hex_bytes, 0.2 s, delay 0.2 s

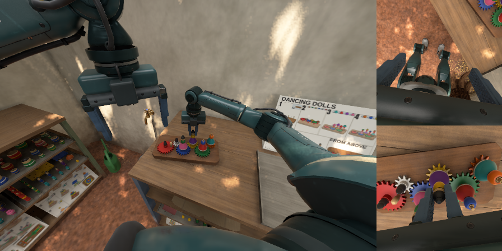R 25 434 486, 0 100 0, 100 0 -3, 19. L -112 176 217, 0 100 0, 92 0 39, 110. Base. Camera 552, 0 62 78, 100 0 0

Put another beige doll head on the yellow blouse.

800800800800800800AFC800800800800800800000800800800
